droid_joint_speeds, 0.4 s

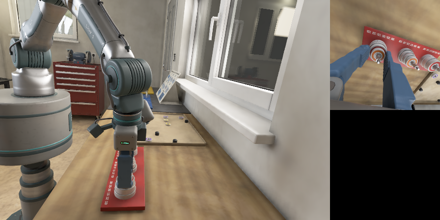R joints 71 54 76 6 55 -52, 259 -601 869, 5 12 -99, 39 91 13, 39. Torso joints 200. Base. Camera 115 -991 1156, 51 81 -27, 86 -51 9

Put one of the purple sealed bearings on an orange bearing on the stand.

[-0.01, -0.15, 0.00, -0.01, 0.15, 0.02, 0.57, 0.000, 0.000, 0.000, 0.000]
